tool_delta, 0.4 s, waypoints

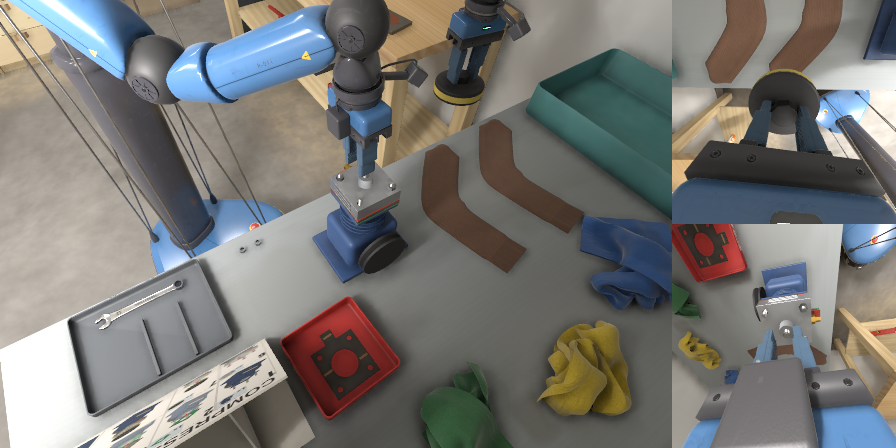R 39 460 444, 6 100 -2, -54 5 84, 26. L 264 482 717, 0 100 0, -93 0 -37, 36. Base. Camera 1589, 0 82 57, 100 0 0

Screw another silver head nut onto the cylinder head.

R563544523510494453500 L500501499500500500464 B500500500
